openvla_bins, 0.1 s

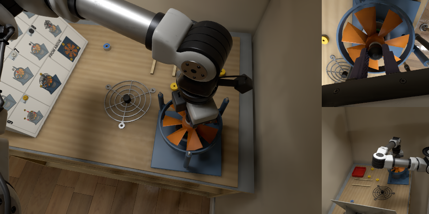R 75 21 480, 7 44 90, 26 86 -44, 26. Base. Camera 605, -6 -44 -90

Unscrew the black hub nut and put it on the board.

128 128 129 124 108 88 0 128 128 128
